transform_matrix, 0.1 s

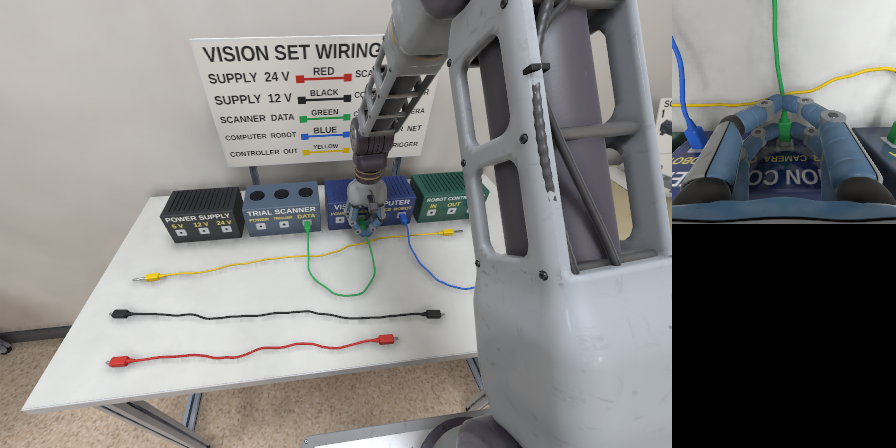R 806 42 887, -5 0 -100, 1 100 0, 0, tips 19 -6 147, 18 4 146, -18 13 146, -18 -12 146. Base. Head -7 43. Camera 291 180 1392, 73 -9 -68, -12 -99 0
matrix: -0.999 0.008 -0.050 0.806 0.008 1.000 0.001 0.042 0.050 0.000 -0.999 0.887; gripper: 0.000; thumb: 0.019 -0.006 0.147; index: 0.018 0.004 0.146; middle: -0.018 0.013 0.146; ring: -0.018 -0.012 0.146
base: 0.000 0.000 0.000
head: -0.122 0.752

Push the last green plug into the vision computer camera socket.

matrix: -0.999 0.008 -0.047 0.812 0.008 1.000 0.001 0.042 0.047 0.000 -0.999 0.887; thumb: 0.019 0.027 0.124; index: 0.018 -0.037 0.112; middle: -0.018 -0.030 0.115; ring: -0.018 0.030 0.115
head: -0.123 0.751
